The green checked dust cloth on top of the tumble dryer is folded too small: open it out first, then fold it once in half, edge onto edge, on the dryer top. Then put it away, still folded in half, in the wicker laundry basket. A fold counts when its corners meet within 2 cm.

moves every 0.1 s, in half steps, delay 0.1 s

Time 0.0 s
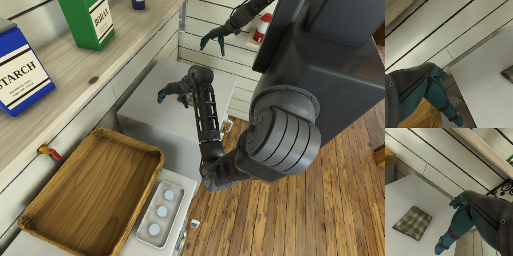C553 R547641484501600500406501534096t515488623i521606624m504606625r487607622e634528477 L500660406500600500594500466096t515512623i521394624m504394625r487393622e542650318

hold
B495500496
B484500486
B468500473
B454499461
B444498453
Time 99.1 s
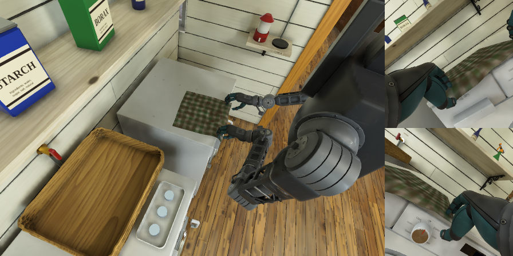C553 R587714458450585518420447529048t515516624i521571626m504586625r487574622e702637423 L567714401451585518580553471026t516473625i521432626m504431625r487439622e568662309

Ri500494500 L494500501t499495500i500507500m500505500r500506500
R494496501i500494500 L494500501t500495500i500507500m500505500r501506500
R494496501i500494500 L494500501t500495500i500507499m500505500r501506500
R493498503i500493499 L494500501t500495500i500508499m500505500r500506500
R495498503i500493499 L494500501t500495500i500508499m500505500r500506500
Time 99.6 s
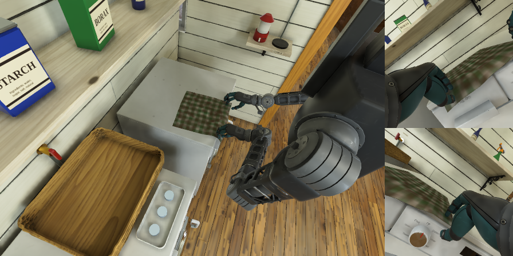C553 R586713458450585518420447529044t515516624i521564626m504586625r487574622e702638422 L565712402450585518580553471011t515466625i521440626m504439625r488448622e567662309

R498498502i500494500 Lt500495500m500505500r500505500
Ri499495500 Lt500495500i500506500m500505500
Ri499494500 Lt500495500i500506500m500505500
Ri500493499 Lt500494500i500507499m500505500
Ri500492499 Lt500494500i500507498m500505500
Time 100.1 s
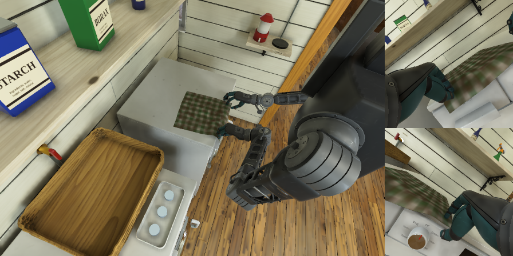C553 R585712459450585518420447529042t515516624i521559627m504586625r487574622e702638422 L565712402451585518580553471000t515459625i521448626m504446625r488453622e566662308

Rt500505500i500494498m500499500 L498504500t500494499m500505500
Rt501516498i499489496m500495500r500498500 Lt500494499m500505500
Rt500506500i500497499r500495500 Lt501492497i499505498m500501499
Rt500504500m500495500 Lt502481493i498511496m501503498
Rt500501501m500495500r500495500 Lt504467485i497519491m501508495
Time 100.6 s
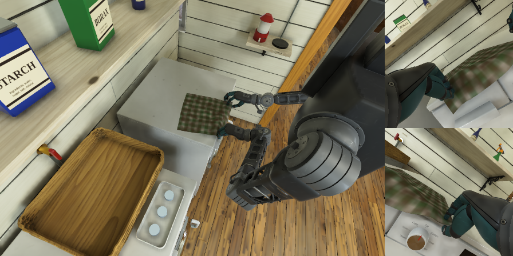C553 R585712459450585518420447529029t515525624i521555626m504582625r487570622e702638422 L565712402451585518580552471000t514457625i521450626m504450625r488453622e566662308

Rm500495500r500495500 Lt506461480i497523488m501511494
Rt500503500m500495500r500495500
Rt500504500m500495500r500495500
Rt500504500m500495500r500495500 Lt507468483
Rt500504500m500495500r500495500 Li497521489
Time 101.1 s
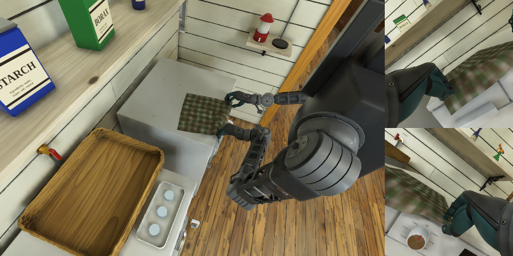C553 R585712459450585518420447529021t515529624i522555626m504574625r487563622e702638422 L564713402451585518580552471000t512449623i521452625m502450625r488453622e566662308

Rt500505500m500495500r500495500
Rt500505500m500495500r500495500
Rt500505500m500495500r500495500
Rt500506500m500495500r500495500
Rt500507499m500495500r500495500
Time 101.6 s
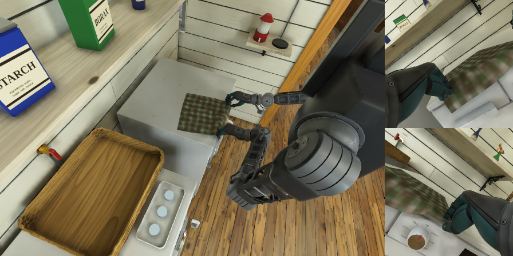C553 R585712459450585518420447529013t515533625i522556626m504566625r487555622e702638422 L564713402451585518580552471000t512449623i521451625m502450625r488453622e566662309

Rt500508499m500495500r500495500
Rt500508499i499497499m500495500r500494500
Rt500504499m500495500
Rt500502499m500494500r500499500
R500506500m500493499
